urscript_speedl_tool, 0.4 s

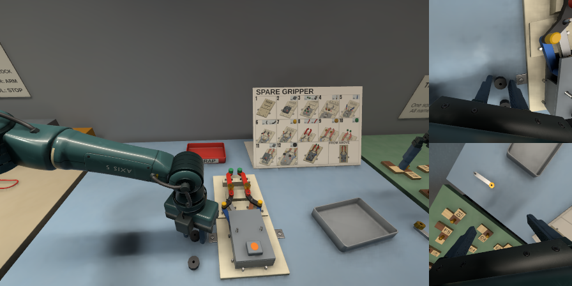R 574 312 339, 0 100 0, -85 0 53, 110. L -49 430 241, 1 100 0, 94 -1 -35, 35. Base. Camera 444, 0 54 84, 100 0 0

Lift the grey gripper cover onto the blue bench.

speedl(in_tool([0.000, 0.000, 0.000, 0.00, 0.00, 0.00]), a=5) # right
rq_move(0) # right
speedl(in_tool([0.000, 0.001, -0.040, 0.00, 0.00, 0.00]), a=5) # left
rq_move(174) # left
set_base([0.000, 0.000, 0.000])
